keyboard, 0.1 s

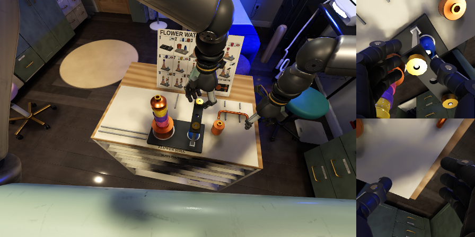R 317 523 306, 0 100 -1, 92 1 38, 64, tips 0 -41 145, 23 40 146, 0 40 147, -23 40 147. L 81 432 352, 0 100 0, 62 0 -78, 38, tips 0 29 145, 23 -26 146, 0 -27 147, -23 -26 146. Base. Head 3 58. Camera 1514, 0 85 53, 100 0 0

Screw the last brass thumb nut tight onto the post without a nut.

L> a1 q12
